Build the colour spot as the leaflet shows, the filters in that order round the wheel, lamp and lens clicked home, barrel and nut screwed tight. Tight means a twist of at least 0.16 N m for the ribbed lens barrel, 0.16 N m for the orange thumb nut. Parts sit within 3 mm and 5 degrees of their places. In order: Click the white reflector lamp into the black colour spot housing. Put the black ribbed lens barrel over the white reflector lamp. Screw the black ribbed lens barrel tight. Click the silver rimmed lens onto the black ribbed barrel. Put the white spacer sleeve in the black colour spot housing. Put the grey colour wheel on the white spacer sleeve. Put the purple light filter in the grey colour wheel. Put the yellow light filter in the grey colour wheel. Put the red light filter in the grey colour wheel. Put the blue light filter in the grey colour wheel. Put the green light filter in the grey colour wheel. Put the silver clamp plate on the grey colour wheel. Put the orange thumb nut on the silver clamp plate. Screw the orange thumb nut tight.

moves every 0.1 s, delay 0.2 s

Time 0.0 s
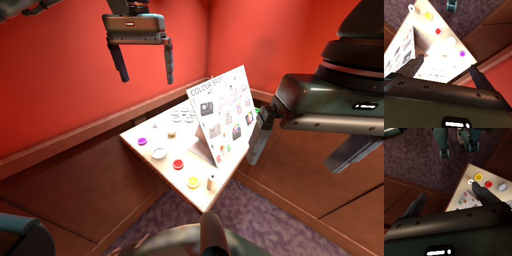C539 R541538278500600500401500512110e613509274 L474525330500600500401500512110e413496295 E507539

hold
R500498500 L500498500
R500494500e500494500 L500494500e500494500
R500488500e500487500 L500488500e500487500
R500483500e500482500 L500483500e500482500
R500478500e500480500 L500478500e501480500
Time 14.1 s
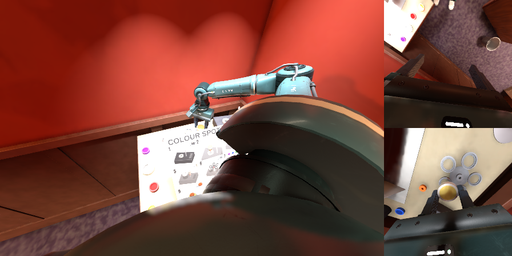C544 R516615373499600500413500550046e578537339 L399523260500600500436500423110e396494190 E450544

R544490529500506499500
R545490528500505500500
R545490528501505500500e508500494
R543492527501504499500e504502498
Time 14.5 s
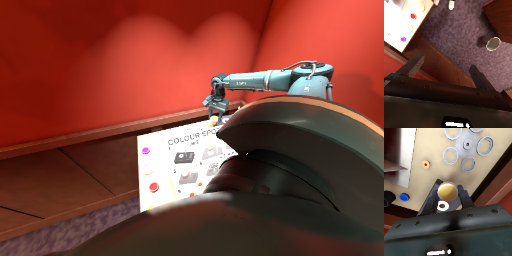C544 R535611386500600499418500558046e585535334 L399523260500600500436500423110e396494190 E450544

R534502521500503499500
R522511514
R511509507
hold
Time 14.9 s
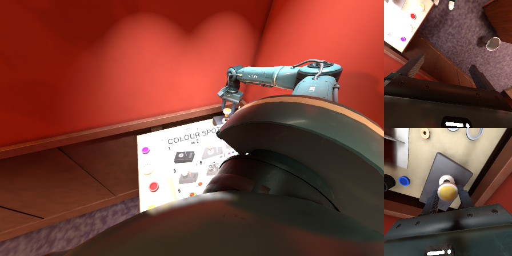C544 R553608398500600500422500563046e586534333 L399522260500600500436500423110e396494190 E450544

hold
hold
R495507496
R492513492
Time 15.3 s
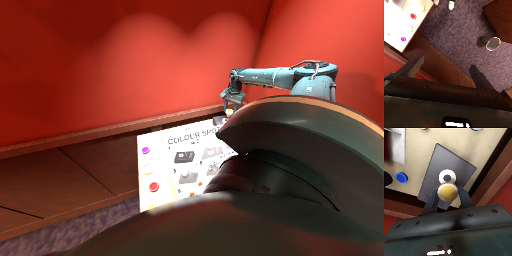C544 R556610399500600500422500563046e586534333 L399522260500600500436500423110e396494190 E450544

R493513493
R497510497
R499509499
R500509500
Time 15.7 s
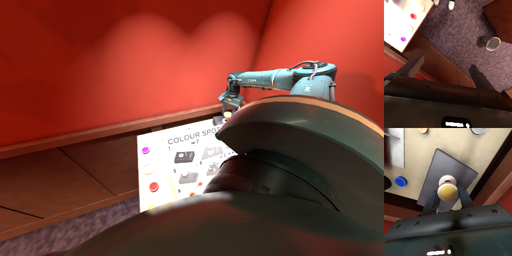C544 R554614397501600500422500563046e585535333 L399522260500600500436500423110e396494190 E450544

R500509500
R499509500
R499505500
R499504500
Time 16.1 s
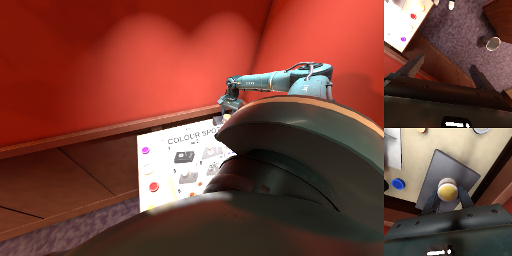C544 R554618397500600500422500563046e584535334 L399522260500600500436500423110e396494190 E450544

hold
hold
R499501500
R499498500
hold
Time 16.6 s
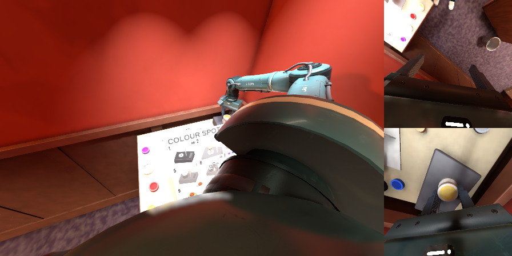C544 R554619397500600500422500563046e584535335 L399522260500600500436500423110e396494190 E450544

hold
hold
R500499500
hold
hold
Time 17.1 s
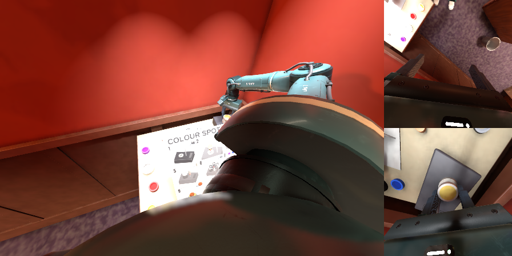C544 R554619397500600500422500563046e584535334 L399522260500600500436500423110e396494190 E450544

hold
R500500500500500500500
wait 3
R500500500500500500514
hold
hold
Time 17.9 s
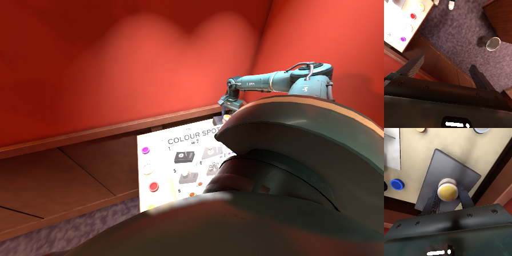C544 R554619397500600500422499563046e585535334 L399522260500600500436500423110e396494190 E450544

R500500500
R500496500
R500482500500503499500
R501467497500506499518
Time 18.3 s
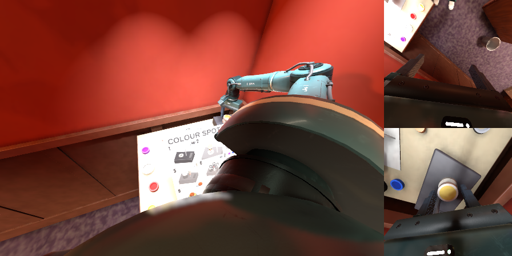C544 R554619397500600500422500563060e585535334 L399522260500600500436500423110e396494190 E450544

R508460489500510500500
R517460481500514500500
R526469472500518500500
R531479466500521500500e528488464
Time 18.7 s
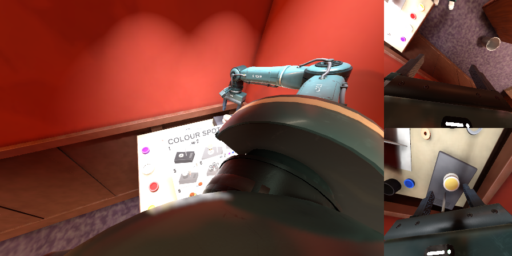C544 R557604393500600500430500572075e589532330 L399522260500600500436500423110e396494190 E450544

R533485463500523500500e527487459
R534487461500524500500e524487457
R534488461500524500500e521487455
R534490461500524500500e517490456
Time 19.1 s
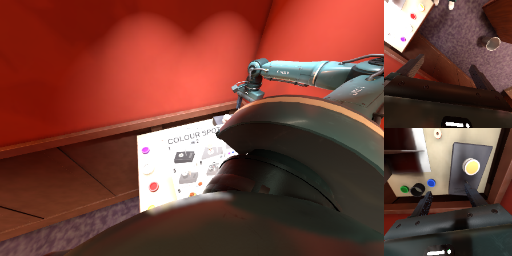C544 R570595378500600501457499590078e601526314 L399522260500600500436500423110e396494190 E450544

R534497462500524500500
R533507463500524500500
R530520466500523500500
R525533472500521500500e504503478
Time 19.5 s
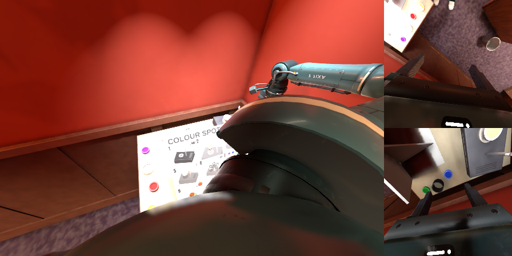C544 R585593361500600501493499600078e609521294 L399522260500600500436500423110e396494190 E450544

R517543481500519500500e503510491
R510546488500516500500e502513501
R505542494500511500500e501514507
R502533498500507500500
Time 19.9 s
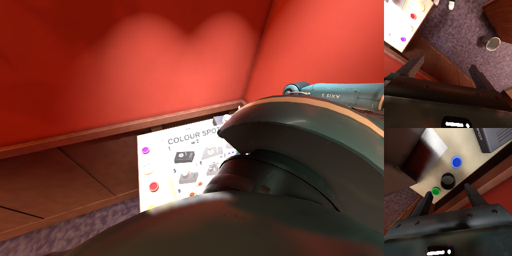C544 R595609351500600500525500597078e611522284 L399522260500600500436500423110e396494190 E450544

R501517500
R500504500
hold
hold
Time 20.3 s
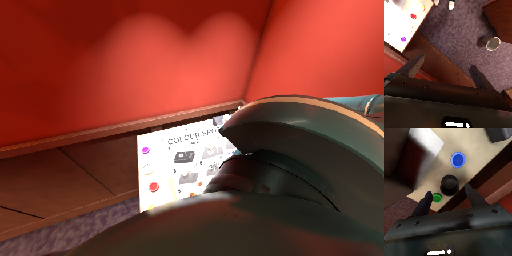C544 R596620350500600500533500594078e612527287 L399522260500600500436500423110e396494190 E450544

R505511499500492500500
R510522498500486500500
R510524498500488500500
R506521498500492500500e500511504
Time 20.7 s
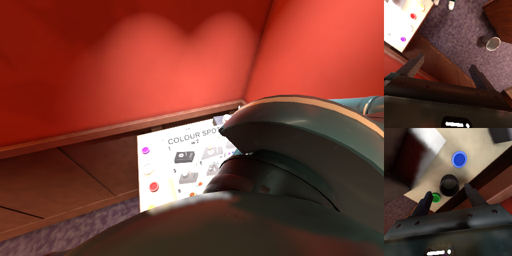C544 R597624349500600500526500597078e612527287 L399522260500600500436500423110e396494190 E450544

R503519499
R501517500
R500510500
R500503500
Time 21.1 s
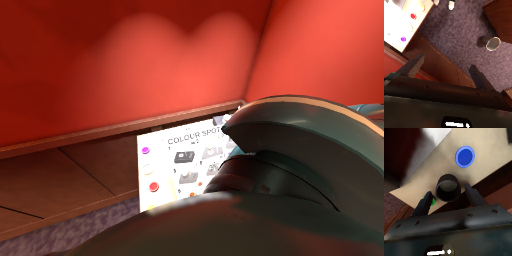C544 R599633349500600500516500599078e611531290 L399522260500600500436500423110e396494190 E450544

hold
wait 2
R501499500500500500460
R501499499500500500460
R501500499500500500460
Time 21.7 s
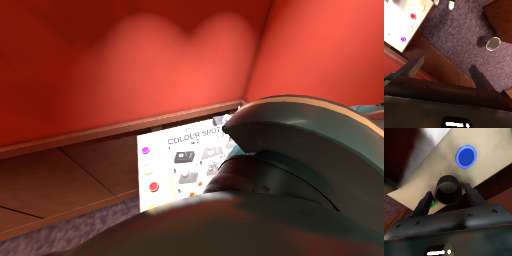C544 R599635349500600500516500599078e611532291 L399522260500600500436500423110e396494190 E450544

R500500500500500500460
R500500501500500500460
R500500501500500500490
R499498500500499500490
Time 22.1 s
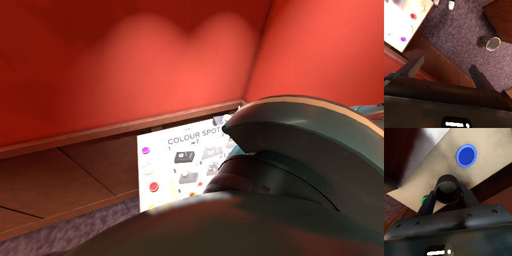C544 R600635349500600500516500599059e611532290 L399522260500600500436500423110e396494190 E450544

R499485501500497500490
R497471504500494500500e501489492
R488465514499489500500e499489501
R479465524499483500500e497491511
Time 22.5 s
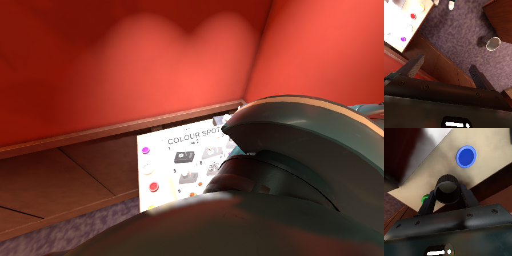C544 R599632349500600501514499599059e611531290 L399522260500600500436500423110e396494190 E450544

R474467530499478500500e495494519
R474468531499476500500e494497522
R474468532500473500500e493501524
R473469532500471500500e492501524
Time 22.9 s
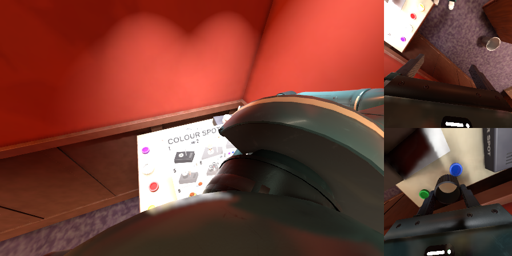C544 R593618356500600500494500600059e610527293 L399522260500600500436500423110e396494190 E450544

R473469532499470500500e490504527
R473469532499470500500
R473469532500469500500
R472470532500469500500
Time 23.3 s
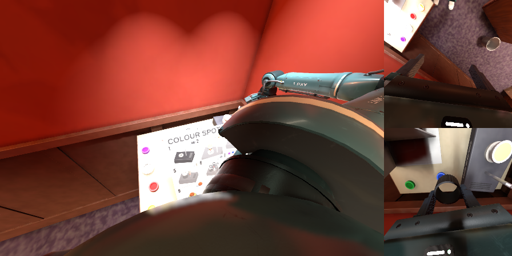C544 R580602372500600500448500585059e607527304 L399522260500600500436500423110e396494190 E450544

R471473533499470500500
R470478535499471500500
R469491536500472500500
R470507535500474500500
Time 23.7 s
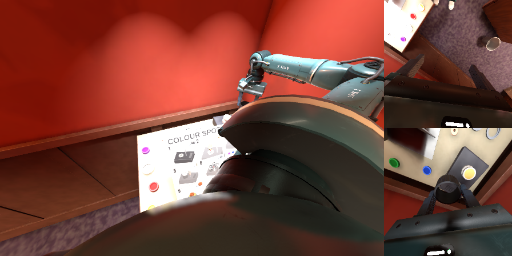C544 R568588386500600500415500552059e599529318 L399522260500600500436500423110e396494190 E450544

R478527527500476500500
R487541517500479500500
R495542507500485500500
R499535502501491500500
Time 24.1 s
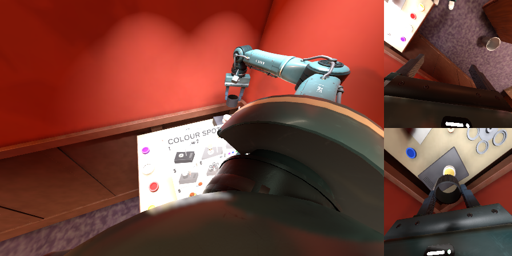C544 R555591400500600499401500515059e587533332 L399522260500600500436500423110e396494190 E450544

R501519500501496500500
R500506499
hold
hold
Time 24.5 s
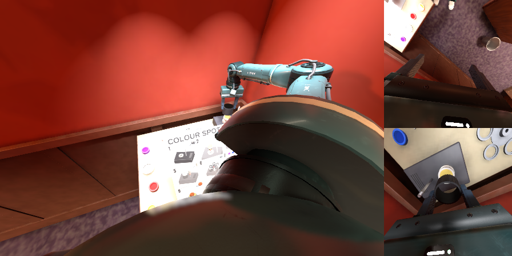C544 R554605402500600500400500499059e583535335 L399522260500600500436500423110e396494190 E450544

R500501492
R500504485
R501511487
R500517493
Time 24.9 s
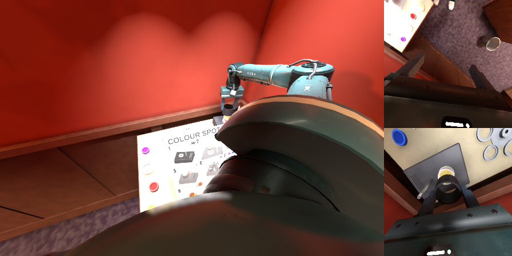C544 R553605401500600500400500499059e585534334 L399522260500600500436500423110e396494190 E450544

R500519497
R500517499
R500509500
hold
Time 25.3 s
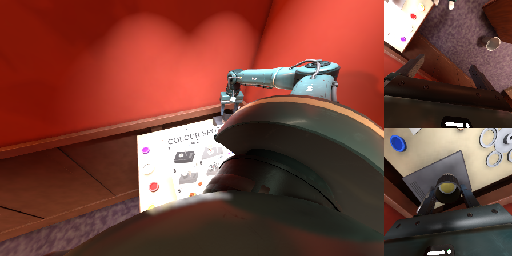C544 R554611397500600500400500499059e586534333 L399522260500600500436500423110e396494190 E450544

hold
R500503500
R500506500
R500507500
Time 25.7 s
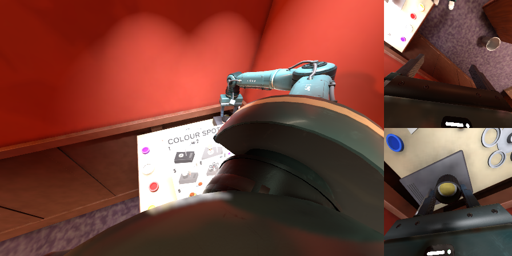C544 R554614397500600500400500499059e585534334 L399522260500600500436500423110e396494190 E450544

R500506500
R500507500
hold
hold
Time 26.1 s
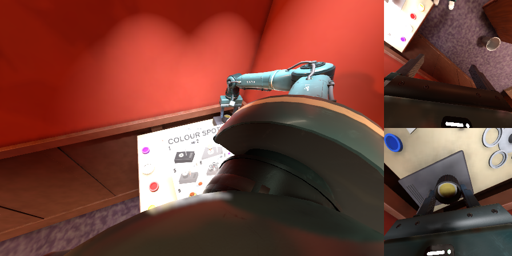C544 R554616397500600501400500499059e585535334 L399523260500600500436500423110e396494190 E450544

hold
R500503502
R500501502
hold
hold
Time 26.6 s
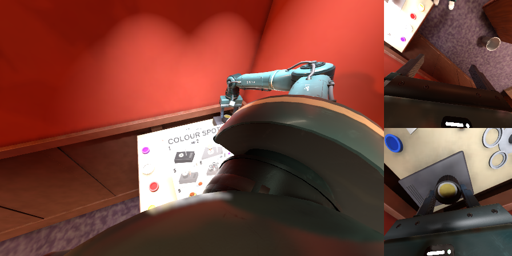C544 R554616397500600500400500499059e585534334 L399523260500600500436500423110e396494190 E450544

hold
hold
hold
R500501500
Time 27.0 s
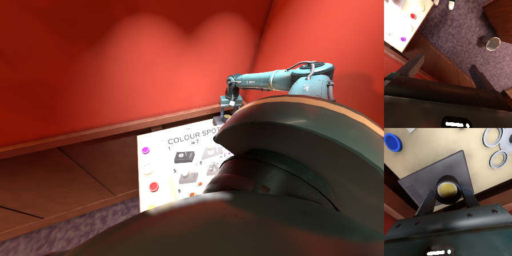C544 R554616397500600500400500499059e585535334 L399522260500600500436500423110e396494190 E450544

R500503500
R500503500
hold
R499501500500500501500
hold
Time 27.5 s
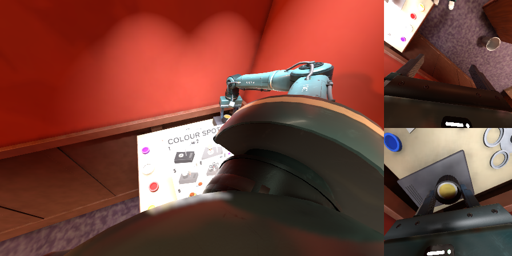C544 R554617397501600500400501499059e584535334 L399522260500600500436500423110e396494190 E450544

R499500500
R499500500500503500500
R499500500500521500500
R499500500501540499500
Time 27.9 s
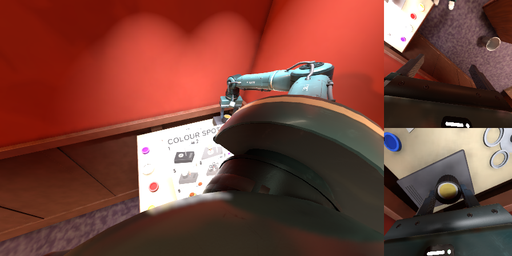C544 R554617397500600500400500500059e584535334 L399522260500600500436500423110e396494190 E450544

R499500501501549499500
R499500501501551499500
R499500501501551499500
R499500502501551499500
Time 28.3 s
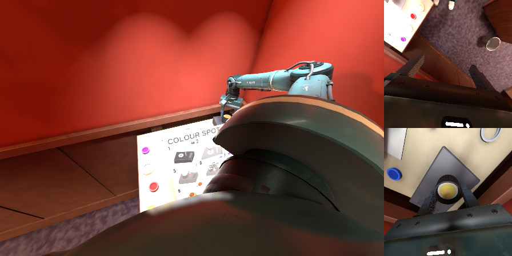C544 R554617397500600500417500556059e584535334 L399522260500600500436500423110e396494190 E450544

R499500502502551499500
R500500502502552499500
R500500502502552500500
R500500503502551500500
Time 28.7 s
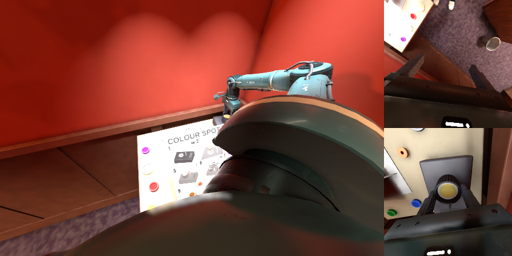C544 R554617397501600499479501598059e584535334 L399522260500600500436500423110e396494190 E450544

R500500503503551499500
R501500503503551499500
R501500503503551499500
R501500503503548498500
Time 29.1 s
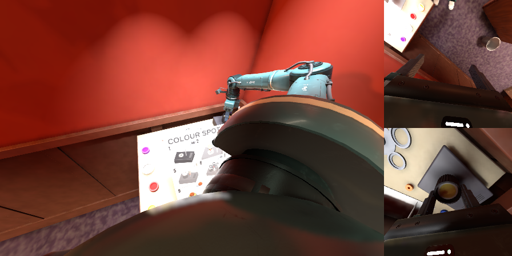C544 R554617397500600498553502584059e584535335 L399522260500600500436500423110e396494190 E450544

R502500503503530498500
R502500503503511499500
hold
hold
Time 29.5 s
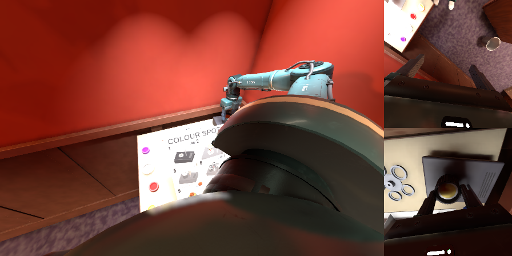C544 R554617397499600498590502544059e584534334 L399522260500600500436500423110e396494190 E450544

R500500500500500500500
hold
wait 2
R500500500500500500514
R500500500500500500510
